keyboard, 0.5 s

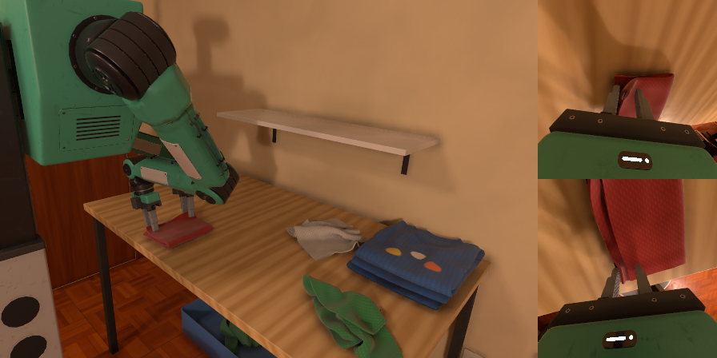R -370 549 1097, 18 98 -8, 70 -18 -69, 28. L -272 545 1206, 13 96 -25, 71 -27 -66, 28. Base. Camera 584, 1 32 95, 100 -4 0

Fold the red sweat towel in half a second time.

R> a5 r17 w5 i1 j1 L> a6 r17 w6 i2 j2
